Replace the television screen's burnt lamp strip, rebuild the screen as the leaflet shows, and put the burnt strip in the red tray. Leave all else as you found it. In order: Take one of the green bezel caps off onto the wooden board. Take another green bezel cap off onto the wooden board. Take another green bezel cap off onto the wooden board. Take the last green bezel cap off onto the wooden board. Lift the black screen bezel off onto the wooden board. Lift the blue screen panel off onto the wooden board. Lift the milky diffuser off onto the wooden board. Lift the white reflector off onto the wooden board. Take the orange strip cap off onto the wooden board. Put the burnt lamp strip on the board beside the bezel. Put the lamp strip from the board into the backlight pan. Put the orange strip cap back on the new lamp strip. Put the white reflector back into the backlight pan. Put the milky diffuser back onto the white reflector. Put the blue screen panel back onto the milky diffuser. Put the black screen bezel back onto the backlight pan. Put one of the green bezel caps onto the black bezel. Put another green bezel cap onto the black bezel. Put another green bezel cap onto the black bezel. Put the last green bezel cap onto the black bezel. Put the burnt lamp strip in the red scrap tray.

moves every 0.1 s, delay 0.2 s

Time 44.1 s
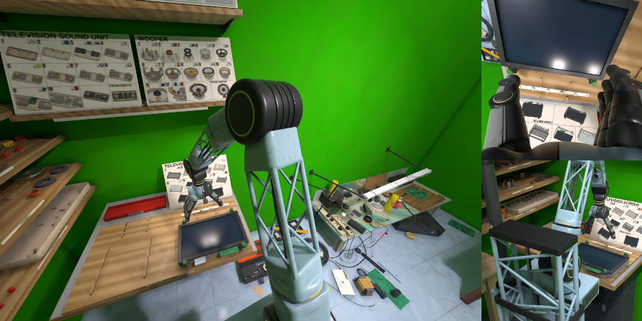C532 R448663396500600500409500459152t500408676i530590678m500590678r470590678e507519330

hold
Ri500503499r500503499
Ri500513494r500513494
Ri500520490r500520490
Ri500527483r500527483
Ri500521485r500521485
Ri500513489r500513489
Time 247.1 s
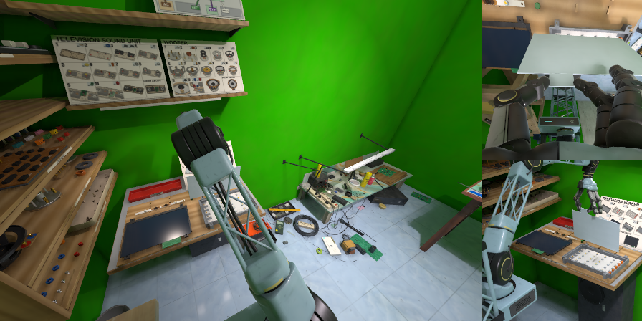C532 R443630439512597477591498541044t500466675i530594676m500532678r470599675e470545346

R513511506
R507508504
R502504502
R501501501
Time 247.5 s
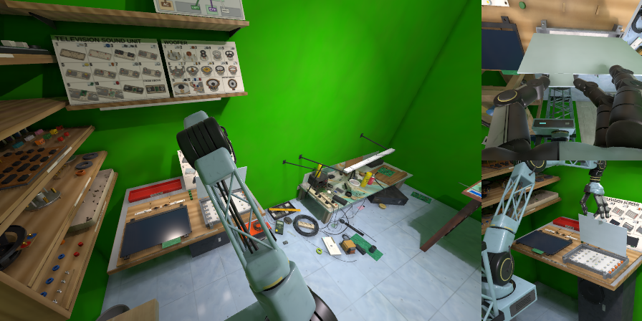C532 R451634443512597477591498541044t500466675i530594676m500532678r470599675e473546349

hold
hold
hold
R501501500
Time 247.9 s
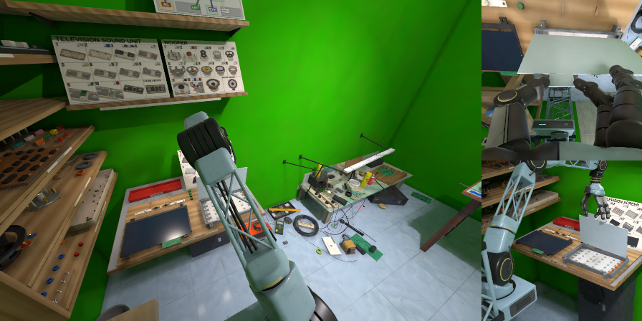C532 R452635443513597477591498541044t500466675i530594676m500532678r470599675e473546349

R502504501
R502508501
R502510500
R503510496
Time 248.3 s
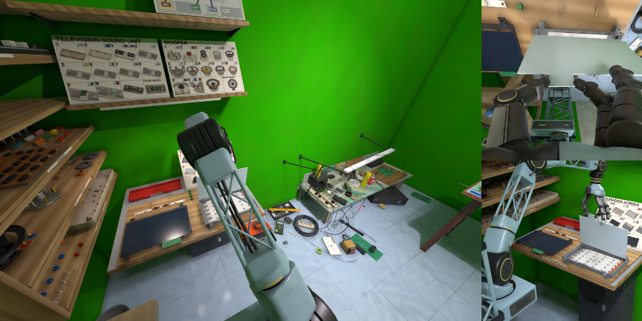C532 R452637444513597477591498541044t500466675i530594676m500532678r470599675e472546350

R505508492
R507506487501500499500
R510506484
R511507480
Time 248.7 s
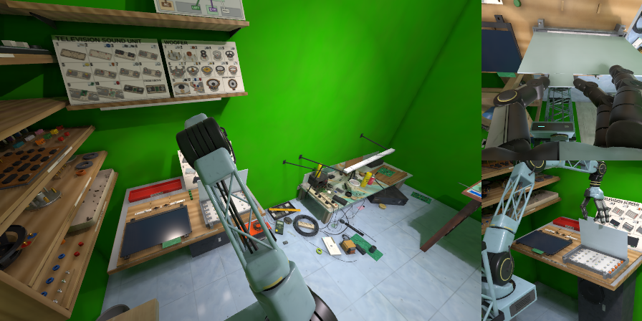C532 R454640440513597478591497541043t500465675i530594676m500532677r470599675e473544347

R512507477
R513508475
R513509474
R514512473
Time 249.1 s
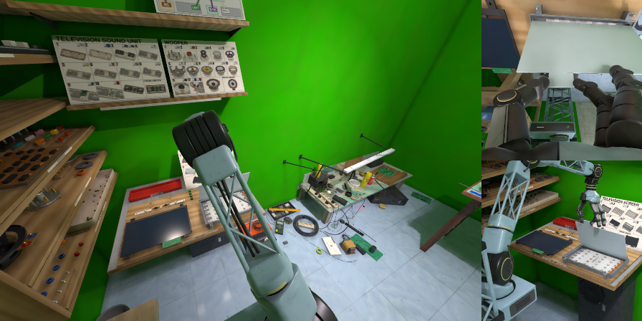C532 R457643432513597478591497541044t500465675i530594676m500531677r470599675e474539342

R515513472
R514516471501500500500
R513519471504500501500
R511522473508500503500
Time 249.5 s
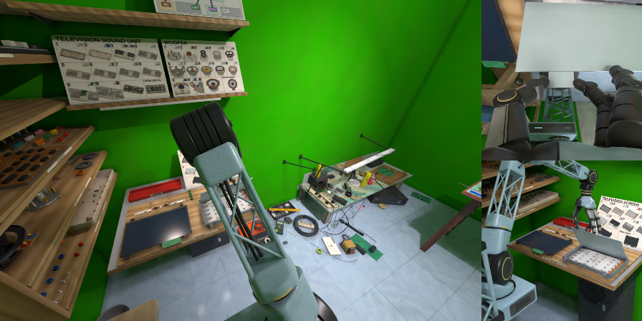C532 R464649419513597479591497541044t500465675i530594676m500532677r470599675e478531332

R509523475512501505500
R508524477515501507500
R506525478517500508500
R505526480518500507500
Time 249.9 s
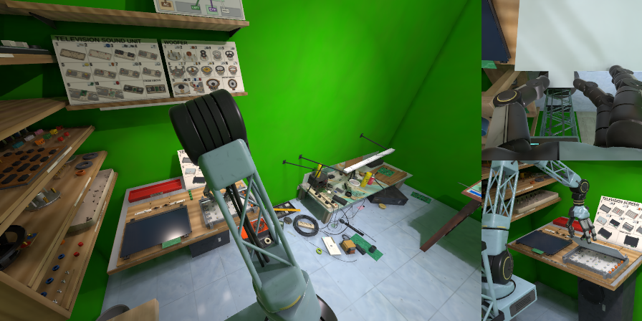C532 R468659409506600495591497541044t500465675i530594676m500532677r470599675e484523321

R504528482518500507500
R503531485518500508500
R503531488517500508500e512496501
R503523493512500505500e510498507
